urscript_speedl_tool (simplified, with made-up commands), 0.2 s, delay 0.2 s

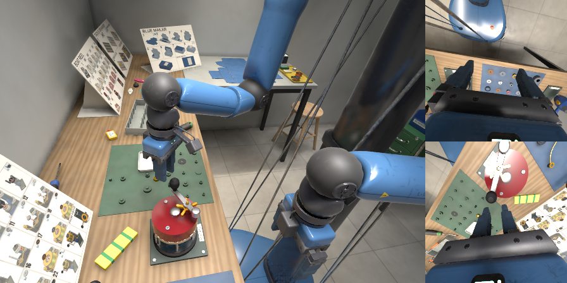R -83 432 420, -1 100 0, -40 0 -92, 26. L 202 453 244, 0 100 0, 21 0 -98, 94. Base. Camera 645, 6 61 79, 100 -9 0

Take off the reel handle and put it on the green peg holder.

right: speedl(in_tool([0.112, -0.053, 0.044, 0.01, 0.01, 1.77]), a=5)
right: rq_move(185)
left: speedl(in_tool([0.000, 0.000, 0.000, 0.00, 0.00, 0.00]), a=5)
left: rq_move(0)
set_base([0.000, 0.000, 0.00])
